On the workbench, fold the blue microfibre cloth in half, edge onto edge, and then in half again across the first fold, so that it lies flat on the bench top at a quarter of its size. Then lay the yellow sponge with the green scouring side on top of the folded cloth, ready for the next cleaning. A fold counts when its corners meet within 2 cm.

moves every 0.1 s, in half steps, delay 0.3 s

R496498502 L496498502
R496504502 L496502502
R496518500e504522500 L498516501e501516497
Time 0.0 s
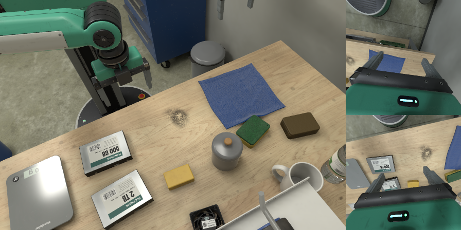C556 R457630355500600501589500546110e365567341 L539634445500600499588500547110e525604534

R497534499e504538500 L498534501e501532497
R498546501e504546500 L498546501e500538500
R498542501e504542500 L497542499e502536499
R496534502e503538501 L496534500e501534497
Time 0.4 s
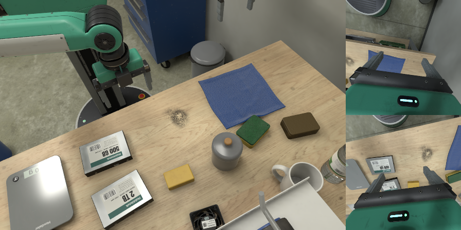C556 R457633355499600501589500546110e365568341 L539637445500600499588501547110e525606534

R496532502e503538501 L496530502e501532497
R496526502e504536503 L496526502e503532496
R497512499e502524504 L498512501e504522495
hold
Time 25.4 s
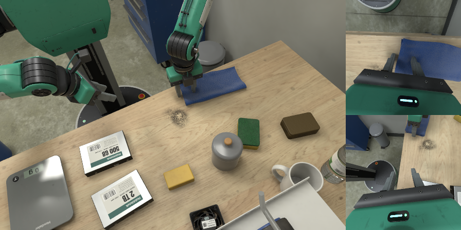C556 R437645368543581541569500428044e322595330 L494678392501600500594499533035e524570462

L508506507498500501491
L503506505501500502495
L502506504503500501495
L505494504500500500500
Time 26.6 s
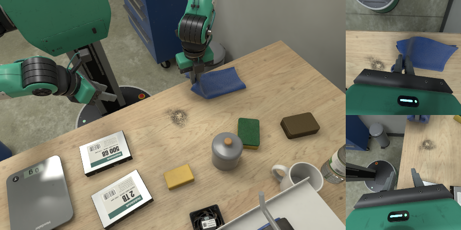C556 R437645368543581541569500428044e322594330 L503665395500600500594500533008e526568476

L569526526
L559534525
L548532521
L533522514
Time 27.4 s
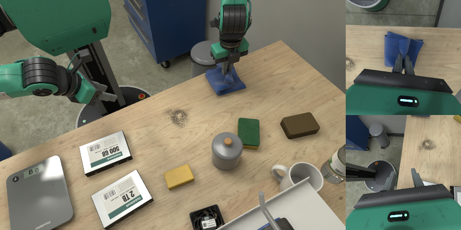C556 R438645368543581541569500428044e322594330 L531668405500600500594500533008e531578492

hold
L502502504500498500500
L507508505
L509510504
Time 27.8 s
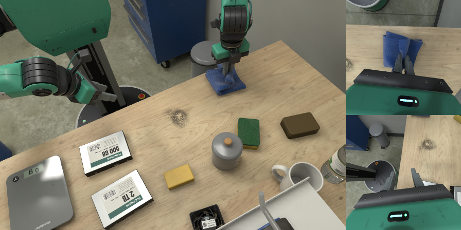C556 R437645368543581541569500428044e322594330 L531668405500600500594500533008e531578492

L506506503
L504502503
L504500503502500499510
L506496503502500499508
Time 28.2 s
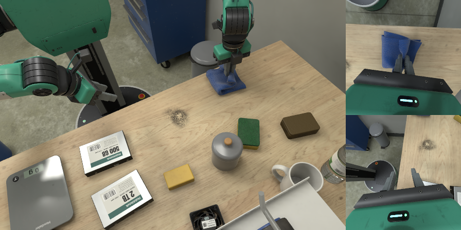C556 R438645368543581541569500428044e322594330 L533670406500600500594500534008e531579492

L513492507500500500527
L518490508
L522488511500500500524
L527486512
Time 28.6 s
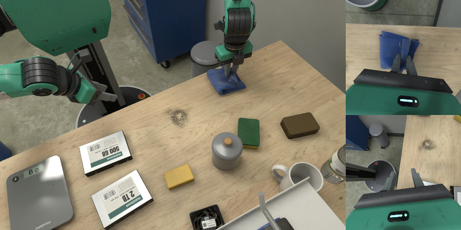C556 R437645368543581541569500428044e322594330 L534670406500600501594500534016e531579492

L530482513
L525476512
L518472508
L509480504
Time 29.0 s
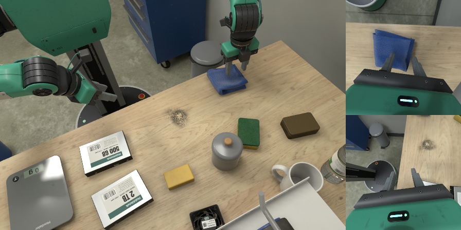C556 R437645368543581541569500428044e322594330 L540668408500600500594500534050e531580495

hold
L496496502
hold
L498496496500500500509
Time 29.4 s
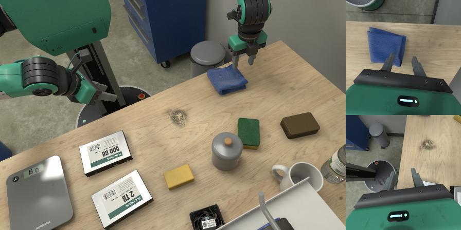C556 R437645368543581541569500428044e322594329 L544664410500600500594500534050e531580498

L498494471496506500500
L496488443490512499522
L494486414485518497500
L493484396483524498510
L494488389483526498500
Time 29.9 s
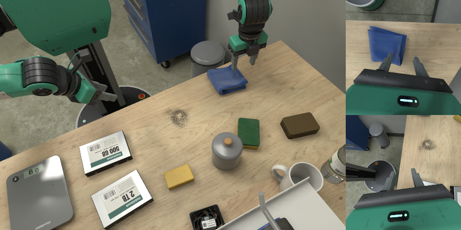C556 R437645369543581541569500428044e322594330 L544663407500600499595501532059e531580496

L496492388480524497505
L495496387478526498500
L493500387478526498505
L493504387480526497500
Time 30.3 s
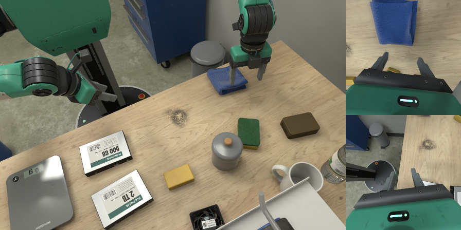C556 R437645368543581541569500428044e322594330 L544661386500599488599502516083e531577481

L493504392480524497503
L494502414483520498500
L496502438487514498500
L497500470
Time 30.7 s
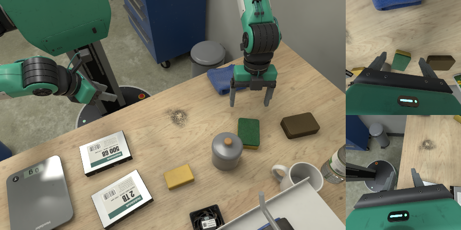C556 R437645368543581540569500428044e322594330 L543662362497597474600502497093e529581464

L497496490497502499500
hold
hold
hold
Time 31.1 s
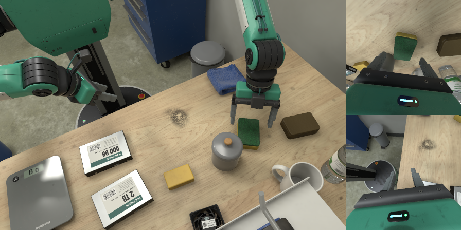C556 R437645368543581541569500428044e322594330 L542663347495594467599500486096e528585455

hold
hold
L497498504
hold
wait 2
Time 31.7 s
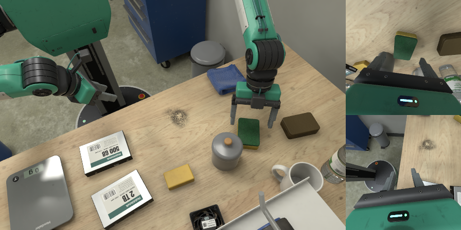C556 R437645368543581541569500428044e322594330 L542663347495594466599500486096e528585455

L496516497499502498500
L495536496
L495546496e493510474
L498544496e487500468
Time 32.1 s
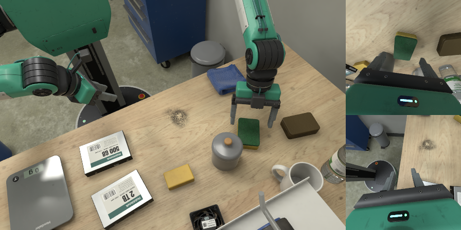C556 R437645368543581541569500428044e322594330 L542663347495594466599500486096e528585455

L497538499e488498470
L498532501e490500474
L498520501e492502482
Le495504487
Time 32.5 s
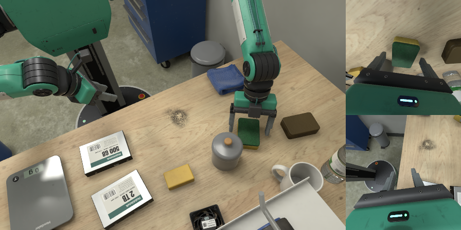C556 R438645368543581541569500428044e322594330 L542673346495594466599500485096e527586451

hold
hold
L496498502500500500472
hold
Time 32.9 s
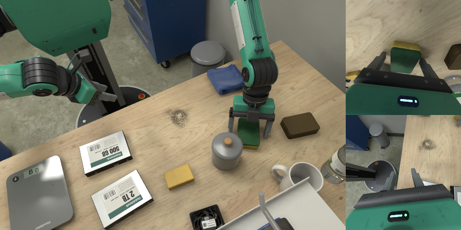C556 R437645368543581541569500428044e322594330 L542677346495594466599500485096e526586448

hold
hold
L499498503500500500484
hold
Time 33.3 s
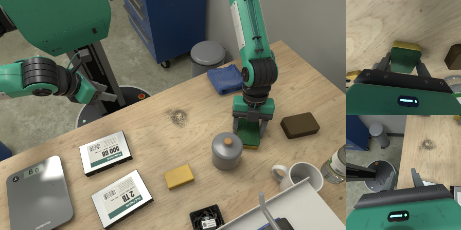C556 R437645368543581541569500428044e322594330 L542677346495594466599500485068e526585448

hold
L496498502
L496494502
L497474506
L496450514
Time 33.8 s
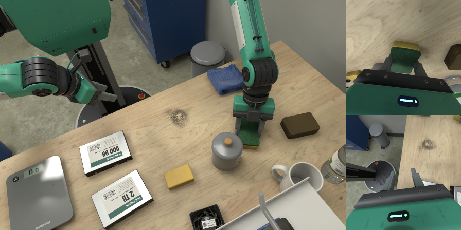C556 R437645368543581541569500428044e322594330 L542677346495594466599500485054e526586448

L494432519
L491430525
L488438541500494500500
L487452560500488500500e499456556
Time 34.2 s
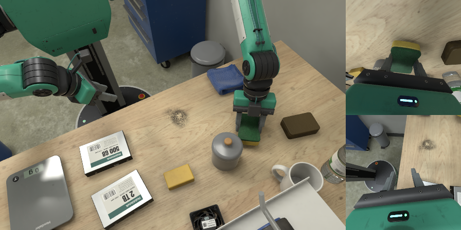C556 R438645368543581541569500428044e322594330 L541670348495594466599500485053e526583451

L483472580500480500500e498456567
L479492594500476500500e498462574
L478504601500474500500e496466575
L478506601501474502500e492468573
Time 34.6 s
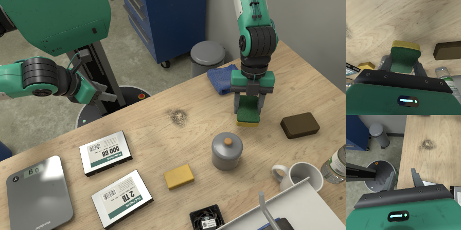C556 R437645368543581541569500428044e322594330 L539659358498594465600499491053e526574461

L479506598501474502500e487470569
L479508598500474500500
L478506597500474500500
L479506591500476500500
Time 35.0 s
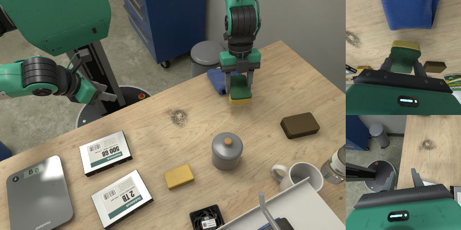C556 R437645368543581541569500428044e322594330 L535660379504594465599500511053e525565479

L485504572503482501500e482476537
L489502550503486501500e486480519
L495500523
L498500508
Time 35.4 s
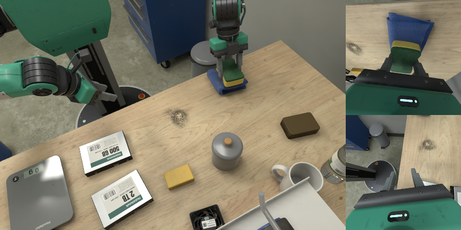C556 R437645368543581541569500428044e322595330 L531662399510593466596500529053e521560495

hold
hold
L496514500
L496530500
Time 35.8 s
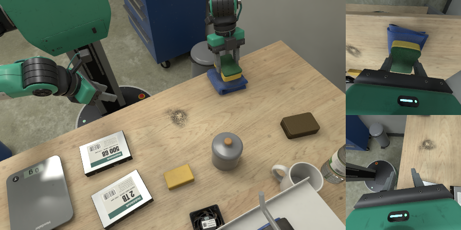C556 R437645368543581541569500428044e322594330 L531662404511594467594500533053e519557499

L496536500
L496532502
L496520502
hold
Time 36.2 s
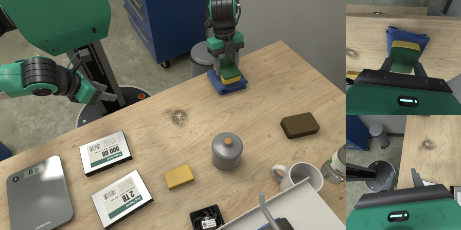C556 R437645368543581541569500428044e322594330 L531667404511594468594500533053e519558496

L496498502
hold
L498498501502498499519
hold
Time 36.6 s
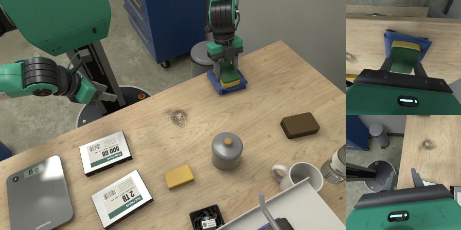C556 R437645368543581541569500428044e322594330 L531671404511594467594500533053e521559493

hold
L496496502
L496496502499500498518
L496496502
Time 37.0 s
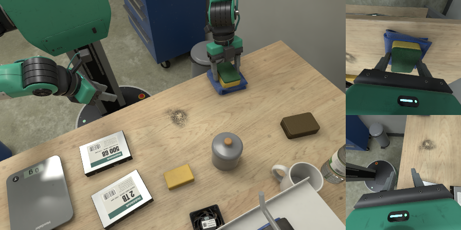C556 R437645368543581541569500428044e322594330 L531671404512594468594500534072e520558493

L496492502
L495480507
L493468513
L491450516e486490537
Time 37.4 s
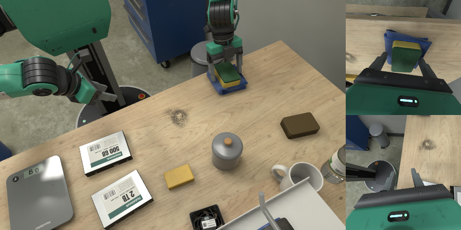C556 R437645368543581541569500428044e322594330 L530670404512594468594499534090e520558493

L491438521e482488546
L489432522e481488549
L489430522e480488550
L491430521501500502500e479490546
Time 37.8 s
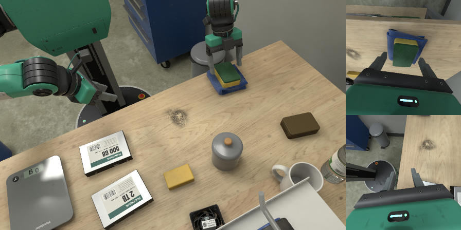C556 R438645368542581541569500428044e322595330 L529662407512594468594499534090e518556499

L490434519
L493446516500500500500
L494464510
L496480505
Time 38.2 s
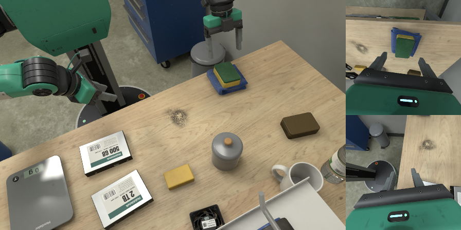C556 R437645368543581541569500428044e322595330 L528647411512594468594500534090e513554511

L496492502
hold
hold
hold
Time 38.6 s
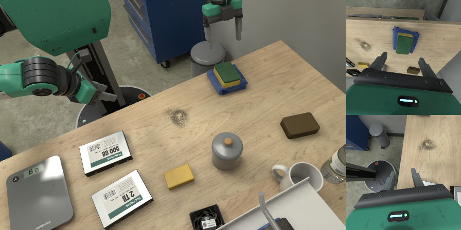C556 R437645368543581541569500428044e322595330 L527641413512594468594500534090e510553516

hold
hold
hold
hold
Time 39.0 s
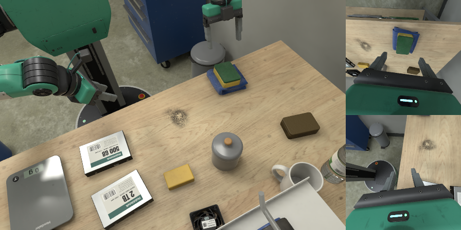C556 R438645368543581541569500428044e322595330 L527641413512594468594500534090e510553516

hold
hold
hold
hold
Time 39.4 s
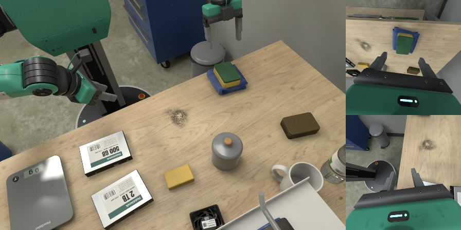C556 R438645368543581541569500428044e322595329 L527641413512594468594500534090e510553516

done
